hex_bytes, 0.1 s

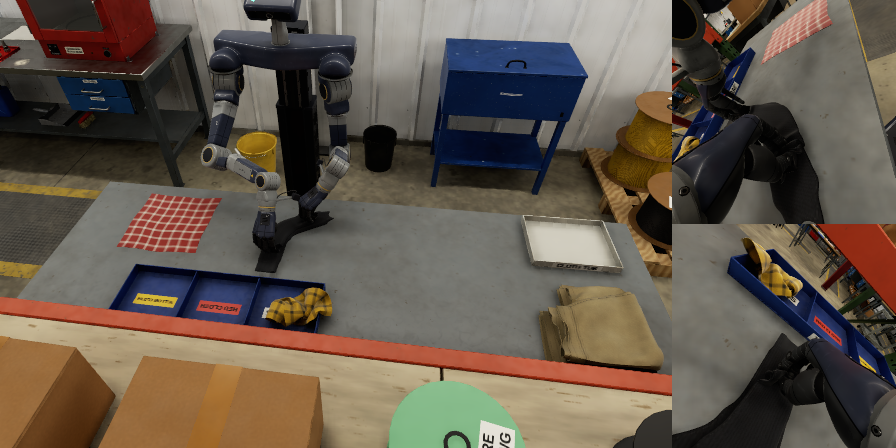R -248 1161 1075, 0 100 0, -11 0 -99, 0, tips 14 49 120, 25 58 126, 4 60 125, -12 52 122, -27 54 109. L -120 1161 1234, 0 100 -1, 91 0 41, 0, tips 19 -47 121, 19 -62 127, 4 -54 124, -12 -51 122, -28 -53 109. Base. Camera 1183, -1 70 71, 100 2 0

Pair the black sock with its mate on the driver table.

8077FD814800800800FFF8008008008008008008008008008008008008008008007E380380C800800800FFF800800800800800800800800800800800800800800800800800800
